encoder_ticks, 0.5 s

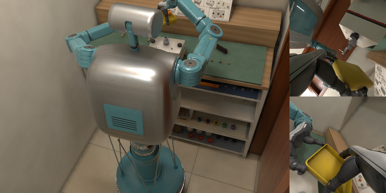R joints 93 12 -62 75 69 -71 16, 608 37 1049, 2 12 -99, 71 69 10, 96, tips 15 -13 123, 21 105 124, 4 101 126. L joints 72 50 -71 90 -8 51 -22, 559 92 1045, 62 -76 21, 75 65 12, 96, tips 14 7 124, 21 -104 123, 4 -104 127. Torso joints 252. Base. Camera -766 -414 1984, 60 28 -74, 32 -94 -10
3108,2182,1339,2904,2830,1243,2225,96,15,-13,123,21,105,124,4,101,126,2866,2618,1238,3070,1958,2627,1802,96,14,7,124,21,-104,123,4,-104,127,252,0,0,2048

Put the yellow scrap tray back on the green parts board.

3108,2183,1338,2906,2828,1243,2226,85,16,19,128,20,85,129,4,88,125,2865,2618,1239,3071,1959,2625,1800,96,14,14,122,22,-112,122,5,-112,122,252,0,0,2048
